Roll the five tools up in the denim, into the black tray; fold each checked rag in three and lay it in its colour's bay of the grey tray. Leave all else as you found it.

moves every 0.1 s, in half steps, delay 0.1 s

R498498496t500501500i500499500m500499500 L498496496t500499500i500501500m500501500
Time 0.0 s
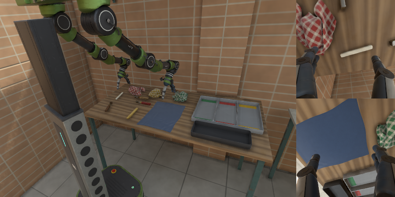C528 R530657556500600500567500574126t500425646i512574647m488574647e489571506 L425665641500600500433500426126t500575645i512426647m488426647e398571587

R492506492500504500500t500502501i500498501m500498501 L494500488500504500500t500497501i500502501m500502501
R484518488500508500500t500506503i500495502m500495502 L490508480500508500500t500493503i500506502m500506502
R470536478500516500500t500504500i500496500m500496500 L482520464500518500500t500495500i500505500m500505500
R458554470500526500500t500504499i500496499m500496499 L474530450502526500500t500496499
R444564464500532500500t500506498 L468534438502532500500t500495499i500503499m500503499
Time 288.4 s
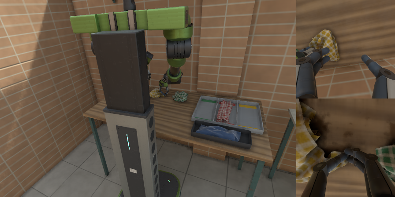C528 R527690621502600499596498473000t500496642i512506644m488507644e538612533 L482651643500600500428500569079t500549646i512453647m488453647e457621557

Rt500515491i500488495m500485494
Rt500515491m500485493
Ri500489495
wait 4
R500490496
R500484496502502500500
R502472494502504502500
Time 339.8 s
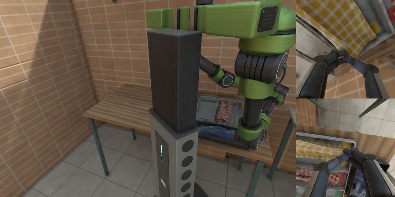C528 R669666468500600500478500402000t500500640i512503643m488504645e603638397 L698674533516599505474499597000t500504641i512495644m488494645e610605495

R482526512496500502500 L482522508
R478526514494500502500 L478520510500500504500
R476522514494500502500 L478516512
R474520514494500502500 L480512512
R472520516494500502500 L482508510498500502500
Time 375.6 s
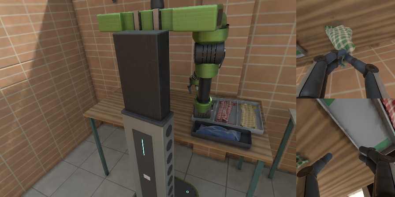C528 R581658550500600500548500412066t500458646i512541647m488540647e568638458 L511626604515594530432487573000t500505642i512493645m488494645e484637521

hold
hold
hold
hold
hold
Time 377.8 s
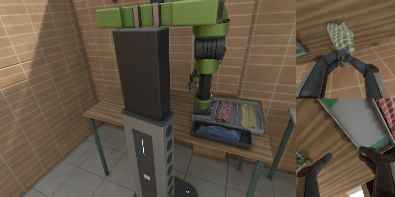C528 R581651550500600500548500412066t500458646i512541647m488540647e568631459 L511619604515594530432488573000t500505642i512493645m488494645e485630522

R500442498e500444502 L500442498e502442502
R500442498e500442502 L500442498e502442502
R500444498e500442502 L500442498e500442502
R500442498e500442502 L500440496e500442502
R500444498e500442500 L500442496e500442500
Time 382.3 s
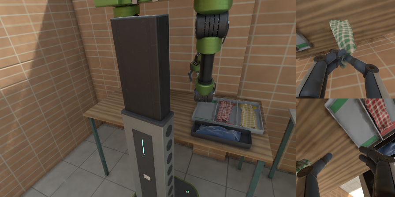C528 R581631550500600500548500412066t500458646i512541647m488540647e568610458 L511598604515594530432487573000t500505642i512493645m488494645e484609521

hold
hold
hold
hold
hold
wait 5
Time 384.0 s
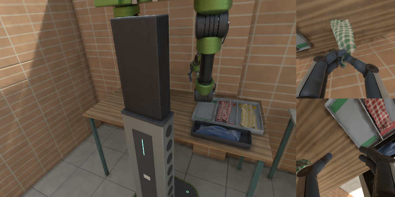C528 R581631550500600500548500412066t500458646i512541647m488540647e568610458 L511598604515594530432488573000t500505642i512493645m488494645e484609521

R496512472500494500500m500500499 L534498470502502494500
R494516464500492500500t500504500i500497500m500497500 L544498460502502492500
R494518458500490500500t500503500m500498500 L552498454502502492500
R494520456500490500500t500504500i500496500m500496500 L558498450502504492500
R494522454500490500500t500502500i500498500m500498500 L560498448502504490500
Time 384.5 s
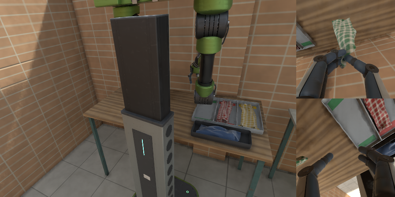C528 R580633545500600500551500414061t500461646i512539647m488538647e567611453 L518598599519593531433489573000t500505642i512493645m488494645e485610518

R494522454500490500500t500504500i500497500m500497500 L560498448502504490500
R492522454500490500500t500501500i500499500m500499500 L562500448502502490500
R492522454500490500500t500504500i500497500m500497500 L562500448502502490500
R492522454500490500500t500501500i500499500m500499500 L560500448502502490500
R492524450500488500500t500504499i500497499m500497499 L560500448502502490500
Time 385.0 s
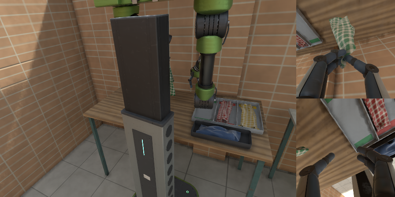C528 R579638536500600500557500418055t500464646i512536647m488536647e565613444 L531598589525591532434492574000t500505642i512493645m488494645e486610514

R492526446500488500500t500502500i500497500m500497500 L560498446502502490500
R488530442500484498500t500504500i500497500 L560500446502504490500
R484534438500482500500t500502500i500497500m500497500 L558504444502504490500
R480536436500478500500t500504500 L556506442502504490500
R478538438500474500500t500508498i500494499m500494499 L552510440502504490500
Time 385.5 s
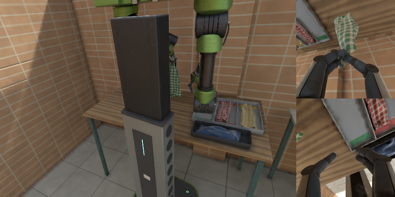C528 R577644525500600500565500424046t500469646i512532647m488532646e562613434 L543598579532589533435495575000t500505642i512493645m488494645e488611510

R474536444500472500500t500502500i500499500m500499500 L548512438502504490500
R472536450500472500500t500506499i500495500m500495500 L546516436502504490500
R472530458500474500500t500498501i500498501m500498501 L544518436502504490500
R474526464500478500500t500502500i500498500m500498500 L544520438502504490500
R478522470500482500500t500498500i500499500m500499500 L540520442502504490500
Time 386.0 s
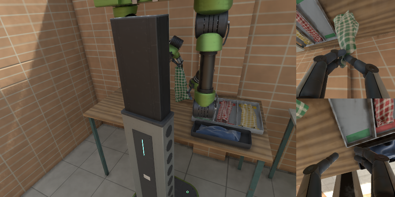C528 R572651515500600500577500437036t500474645i512527646m488527646e558612423 L553601567538586534436498577000t500505642i512493645m488494645e486612506

R480520474500484500500t500499500m500500501 L536518446502504490500
R484516478500486500500t500503500i500497500m500498500 L530514454502502492500
R486512482500488500500t500499500i500501500m500501500 L524510460502502494500
R490510486500492500500t500503500i500497500m500497499 L518508470
R492506490500494500500t500499500i500500501m500499500 L512506476500502496500
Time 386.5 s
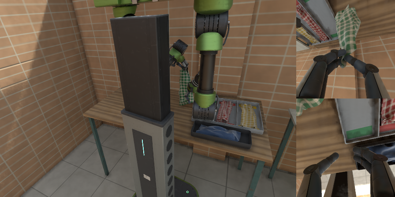C528 R569655510500600501584500446034t500475645i512526646m488526647e557611419 L561604557544583535437500578000t500505642i512493645m488494645e484612503

R494504494i500499500m500499500
L502500490
L500498496
hold
hold
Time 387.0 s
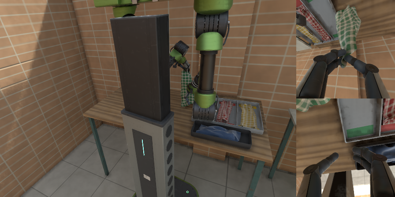C528 R568656509500600501585500448034t500474645i512525647m488525646e557611418 L563605554545582535438501579000t500505642i512493645m488494645e483612502

hold
hold
hold
L496500498
hold
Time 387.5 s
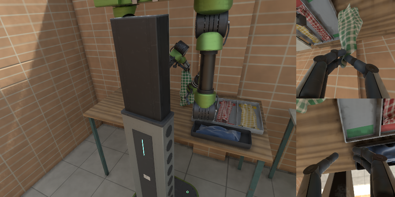C528 R568656509500600501585500448034t500474645i512525646m488525646e557611418 L563605554545582534438501579000t500505642i512493645m488494645e483612502

hold
hold
hold
hold
hold
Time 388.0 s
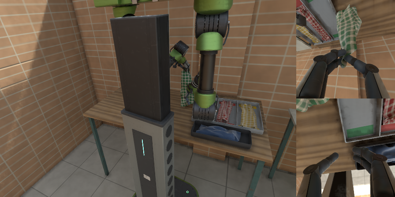C528 R568656509500600501585500448034t500474645i512525646m488525646e557611418 L563605554545582534438501579000t500505642i512493645m488494645e483612502

hold
hold
hold
hold
hold
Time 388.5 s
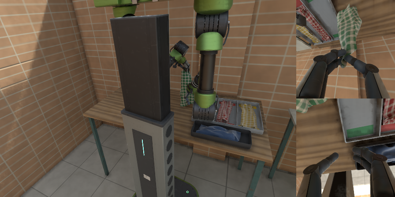C528 R568656509500600501585500448034t500474645i512525646m488525646e557611418 L563605554545582534438501579000t500505642i512493645m488494645e483612502

hold
hold
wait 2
R498500498500498500500 L492502500
R496500498500496500500 L486506502500498500500
R496500500500494500500 L476514504500496502500
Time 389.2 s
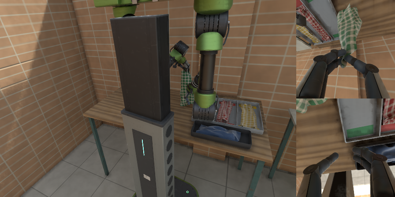C528 R568656509500600501586500448034t500474645i512525646m488525646e557611418 L563605554545582534438501579000t500505642i512493645m488494645e483612502

R494500502500494500500 L470520504
R492502504500492500500 L462528506498496504500
R490502504500490500500 L454534508498494504500
R488502504500486500500 L450538510496494504500
R488504506500484500500 L448540510496492506500
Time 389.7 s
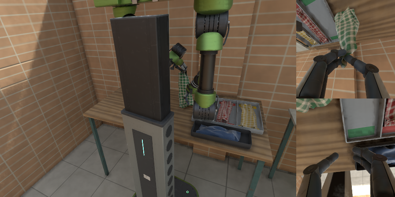C528 R567656509500600500588500452034t500474645i512525646m488525646e557611419 L557610555543583535436501577000t500505642i512493645m488494645e477613500

R484504508500482500500 L450542514496494506500
R482506512500480500500 L454544518496494508500
R478506518500476500500 L460546526494494508500
R476508524500472500500 L466544532492494508500
R474510526500472500500 L474544538492496510500
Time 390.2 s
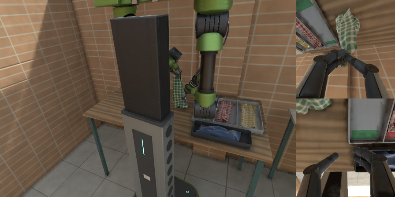C528 R564657511500600500593500464034t500474645i512525646m488525646e559612422 L547619559538586534433500574000t500505642i512493645m488494645e469613498

R476510528500474500500 L482544544490496510500
R482506520500482500500 L488544546490496512500
L490544546490496512500
R494500502 L490544546490496512500
R496500498500498500500 L490544546490496512500
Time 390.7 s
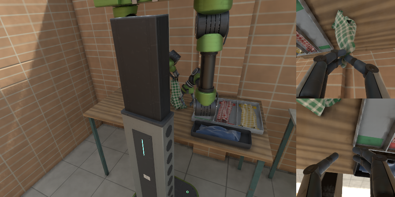C528 R560659516500600500598500479034t500474645i512525646m488525646e561613428 L544629568530591528431500572000t500505642i512493645m488494645e472613499

R494502502500494500500 L490544548490496512500
R490504510500490500500 L490544548490496512500
R482506522500482500500 L490544550490496512500
R476508534500476500500 L492542550490496510500
R472510540500472500500 L492542550490496510500
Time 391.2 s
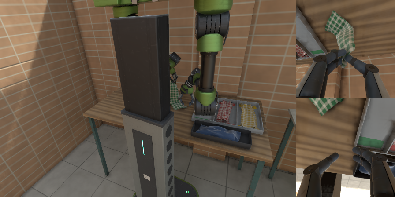C528 R559660518500600500599500484034t500474645i512525646m488525646e561613430 L542637577522595523429500570000t500505642i512493645m488494645e477613503

R472512544500470502500 L492540550490496510500
R472514548500470502500 L492540550492496510500
R472514552500472500500 L492538550492496508500
R474512550500474500500 L492538550492496508500
R478512548500476500500 L492538550492496506500
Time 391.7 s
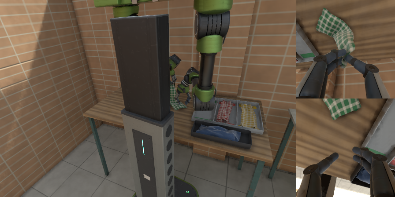C528 R553662527500600500600500504034t500474645i512525646m488525646e563613442 L540646587515597516427500568000t500505642i512493645m488494645e483612509

R482510544500478500500 L492538552492496506500
R484510542500480500500 L492538552494496506500
R484510540500482500500 L494538552494494506500
R484510540502482500500 L494536552494494506500
R484508538502484500500 L494536552492494508500
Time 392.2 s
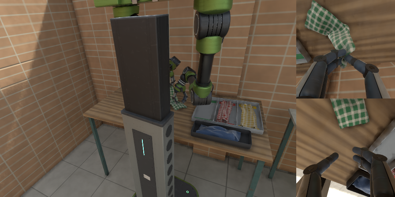C528 R550665536500600499598500519034t500474645i512525646m488525646e563611454 L539654598510599511425500566000t500505642i512493645m488494645e488610517

R484508538502482502500 L494536554492496508500
R484508538500482502500 L494538552492496508500
R484508538500482500500 L494536552494496506500
R486508532500484500500 L494532546494496506500
R488508528500486500500 L494526540496496504500
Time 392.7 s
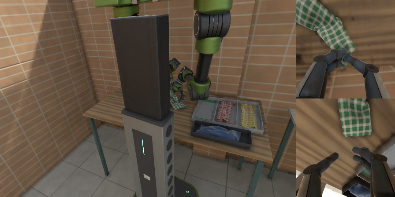C528 R547667545500600500595500530034t500474645i512525646m488525646e562609464 L538662609505600506423500563000t500504642i512493645m488494645e494606527

R490506520500490500500 L494520532496496504500
R492504516500492500500 L496516522
L498510512
hold
hold
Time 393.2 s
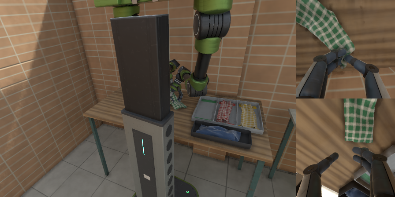C528 R545668550500600499593500538034t500474645i512525646m488525646e562607470 L537667615502600503421500562000t500504642i512493645m488494645e498602534

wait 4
L502498498
hold
hold
hold
R502506502502494500500
R504514510502488500500
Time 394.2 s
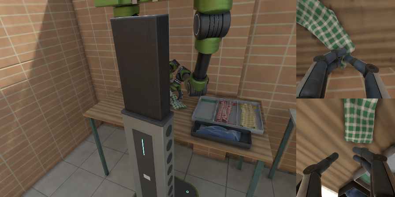C528 R544668550500600500593500538034t500474645i512525646m488525646e562607470 L537667616502600503421500562000t500504641i512493645m488494645e498602534

R508526518502480498500
R512536524502472498500
R514544528502468498500t500503500i500497500m500497500
R514548530502468498500t500499500i500500501m500501500
R512550526502472498500t500503500i500498500m500498500
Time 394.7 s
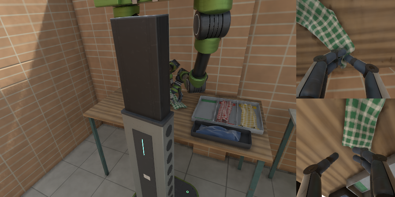C528 R547676555501600501584499554032t500475645i512524647m488524646e562603479 L537667616502600503421500562000t500504641i512493645m488494645e498602534

R508552520502476498500t500499500i500501500m500501500
R506550512502484498500
R502544504502488498500
R502536500
R500526498
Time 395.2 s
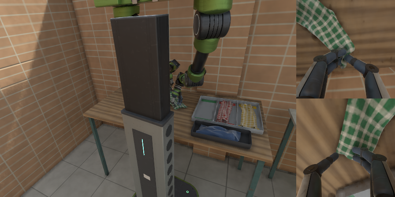C528 R548685558502600502578498563033t500474645i512524647m488525646e561598486 L537667616502600503421500562000t500504641i512493645m488494645e498602534

R500516498500498500500
R500506498
hold
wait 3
R502502496
R504506494
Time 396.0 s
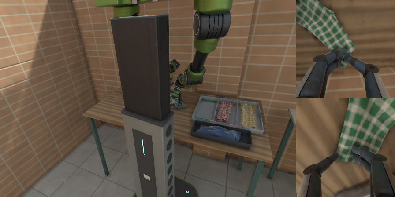C528 R548688558502600502577498564033t500474645i512524647m488525646e561597489 L537667616502600503421500562000t500504641i512493645m488494645e498602534

R506510494
R504512494
R504510496
R502510496
hold
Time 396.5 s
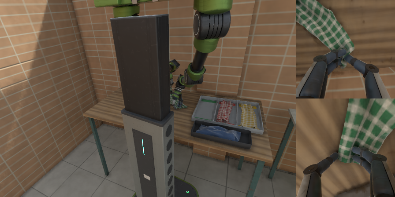C528 R549689558502600502577497564033t500474645i512524647m488524646e562596490 L537667616502600503421500562000t500504641i512493645m488494645e498602534

Rt500500501m500501501 L500498498
Rt500501500i500498500m500500501
Rt500505499i500496499m500497500
Ri500495499
hold
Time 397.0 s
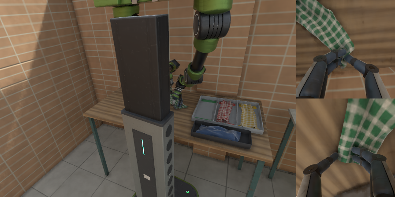C528 R549690558502600502577497564030t500475645i512522646m488523646e562596490 L537667615502600503421500562000t500504641i512493645m488494645e498602534

Ri500498500
Rt500500501
Ri500500501m500500501
Rt500502500i500498500m500498500
Rt500503500i500497500
Rt500506498i500494498m500494499
Rt500509497i500493498m500493499
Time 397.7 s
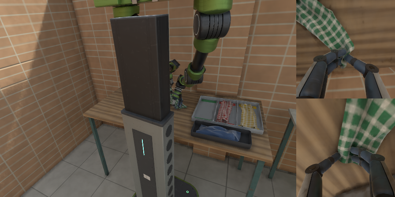C528 R549690558502600502577497564023t500479644i512519646m488521645e562596490 L537667615502600503421500562000t500504642i512493645m488494645e498602534

Rt500513495i500489497m500489498
hold
Rt500508498i500492498m500492499
hold
hold
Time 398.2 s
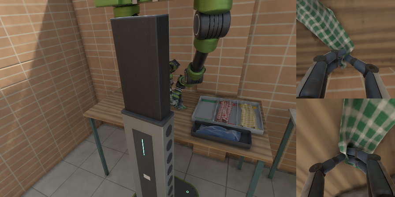C528 R549690558502600502577497564000t500492640i512509643m488509643e562596490 L537667616502600503421500562000t500504641i512493645m488494645e498602534

Rt500502500i500497500
Rt500503500i500496500m500497500
Rt500504500
Rt500506498i500493498m500494499
Rt500509496i500491497m500492498
Rt500511495i500489496m500490497
R500502494t500512495
Rt500513493i500488495m500489495
R500502494t500514493i500487495m500488495
Rt500515492i500487494m500487494
R500500496i500487494
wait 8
